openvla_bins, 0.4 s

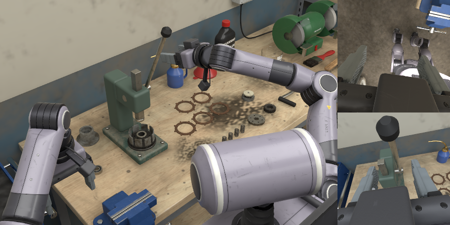R 15 -181 1258, -61 -16 77, 76 -41 51, 62. L -218 179 894, 3 80 60, 76 -41 51, 94. Camera 1049, -3 -80 -60

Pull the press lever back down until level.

106 84 128 129 127 129 168 128 128 128 128 128 128 255
